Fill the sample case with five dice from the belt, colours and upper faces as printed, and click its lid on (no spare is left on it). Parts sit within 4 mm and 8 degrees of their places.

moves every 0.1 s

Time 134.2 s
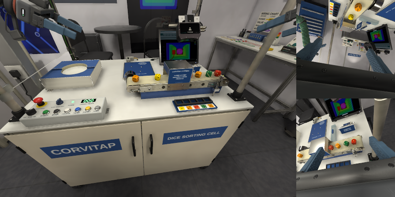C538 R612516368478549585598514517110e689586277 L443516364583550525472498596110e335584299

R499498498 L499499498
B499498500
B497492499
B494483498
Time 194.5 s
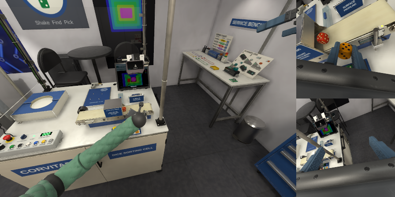C538 R611516368478549584598514517110e688586276 L477653402478553582585552489029e391662287

L507518479524486471500e519537446
L506521480523488471500e519533446
L505523484520491474500
L503522491514495480500
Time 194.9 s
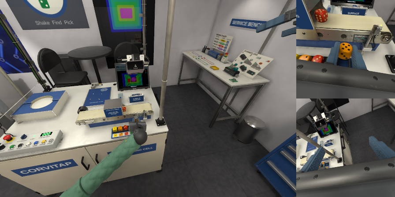C538 R611516368478549584598514517110e688586277 L480662395480534592598512516029e398676265

L500519496508497488500
L498515498504499495500
L499509499
L499503499500500500500
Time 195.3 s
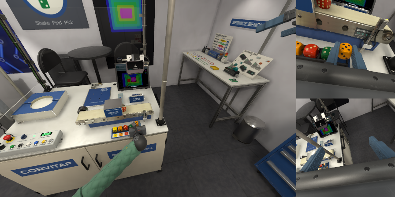C538 R611516368478549584598514517110e688585277 L480669394482529594598500519029e400679257

hold
hold
hold
L499500499
L500502500
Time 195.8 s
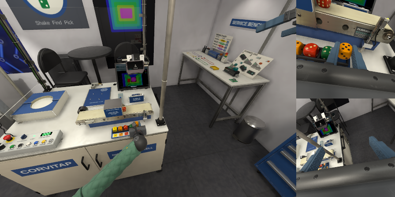C538 R611516368478549584598514517110e688585277 L480669394482529594598500519029e401680257

L500504500
L500504501e501499505
L499504501
L499504501
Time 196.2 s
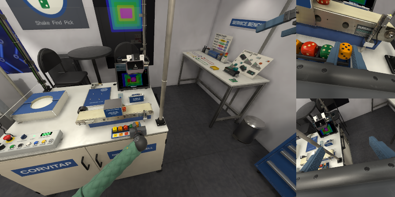C538 R611516368478549584598514517110e688585277 L480672395481529594598500519029e400679258

L498504500
L498504500
L499505499
L499505498
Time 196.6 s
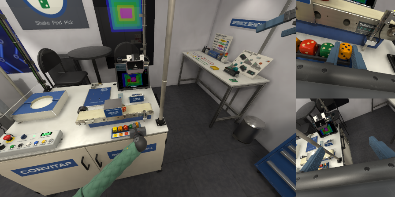C538 R611516368478549584598514517110e688585277 L480674396482529594598500519029e401680257

L499504498
L498505498
L499506499
L500505500
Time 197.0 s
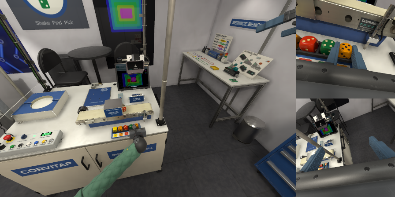C538 R611516368478549584598514517110e688585277 L480677395481529594598500519029e401680256

hold
hold
L499498499
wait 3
L499498499500500500514
L500498499500500500508
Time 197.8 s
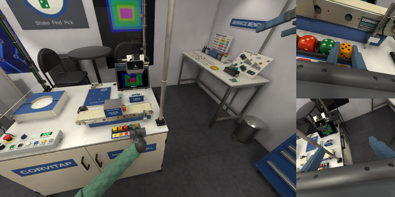C538 R611516368478549584598514517110e688585277 L479677395481529594598500519029e401680256

hold
hold
L499498498
L500495494
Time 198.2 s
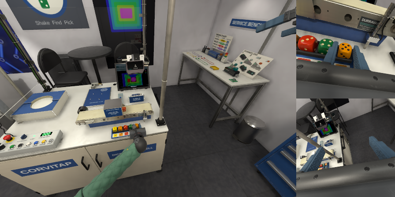C538 R611516368478549584598514517110e688585277 L480677395482529594598500519037e401680256

L502490489
L503481482501500500500
L503474477500500500500e499501496
L503470478497503502500e494497503
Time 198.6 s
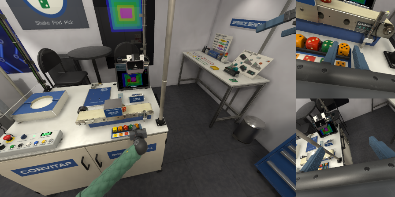C538 R611516368478549584598514517110e688585277 L481670389482529594598500519037e400680253

L501468486494506504500e489493514
L497464507489510506500e483483536
L494461527485514507500e478472556
L489462543484517508500e474462566
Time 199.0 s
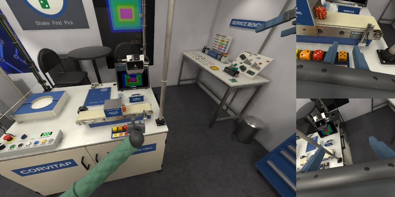C538 R611516368478549584598514517110e688585277 L480656391492542591599510505037e392674266

L485465550485519508500e472456566
L481471553486519507500e472453561
L478475553486519507500e473450557
L474480550487519506500e475450548
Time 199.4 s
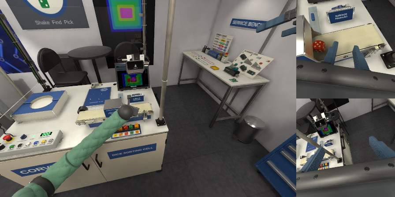C538 R611516368478549584598514517110e688585276 L474645412509560580595519475037e380655290

L468482550488519505500
L464488549489520505500
L461492549489521504500
L460496549490521503500
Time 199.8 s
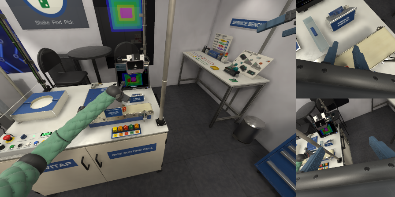C538 R612516367478549584598514517110e688586276 L460640434525573563581520445037e370634304

L460500547491520503500
L459506547492521502500
L460511544492521501500
L457515542492521500500
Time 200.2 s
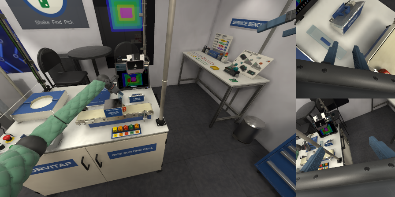C539 R612516367478549584598514517110e688586276 L443643454539581543560513421037e371620316

L460516536493521500500
L464517529495519500500
L470517522496517499500
L475519517496515499500
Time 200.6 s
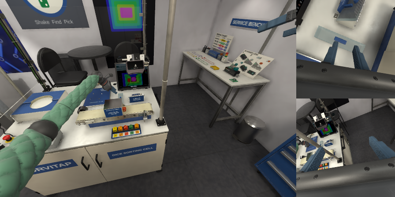C539 R612516367478549584598514517110e688586275 L429651468550584523535505406037e383609329

L487524512497513499500
L499527507497510500500
L506522502498506500500
L506511498500502501500
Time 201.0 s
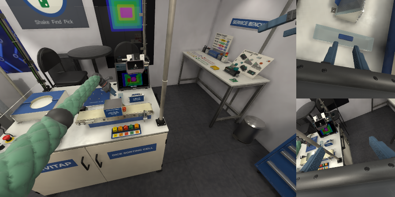C539 R612516367478549584598514517110e688586275 L426661473554583511520500402037e398602339

L502505496
hold
hold
hold
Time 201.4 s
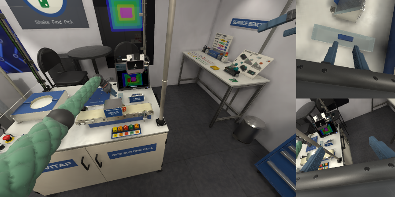C539 R612516367478549584598514517110e688586275 L427662472553584511520500402037e398603339

hold
hold
Le522496509
hold
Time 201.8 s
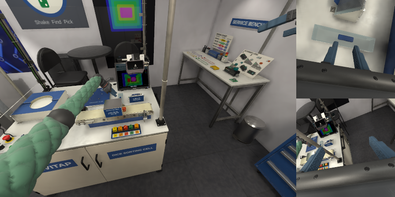C539 R612516367478549584598514517110e688586275 L427662473553584511520500402037e399604339

Le524498509
hold
L502501497500500500531e524495510
L503503498
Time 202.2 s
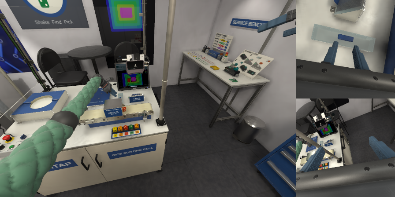C539 R612516367478549584598514517110e688586275 L427662473553584511520500402038e403607339

L508508498
L509512499500500500500
L512514500
L512515500
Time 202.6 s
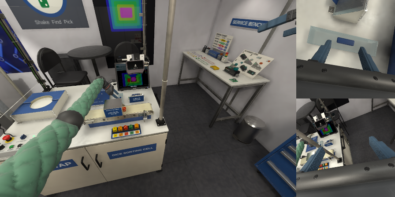C539 R612516367478549584598514517110e688586275 L431668473554584511520500402068e408606341

L509514499
L509512497
L507507495500500500500
L506503493
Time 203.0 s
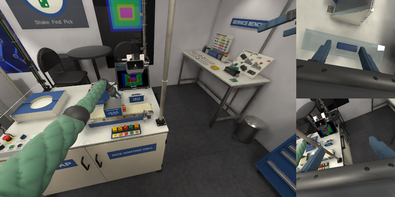C539 R612516367478549584598514517110e688586275 L435675475554584510520500402068e416601345

L504499492
hold
hold
hold
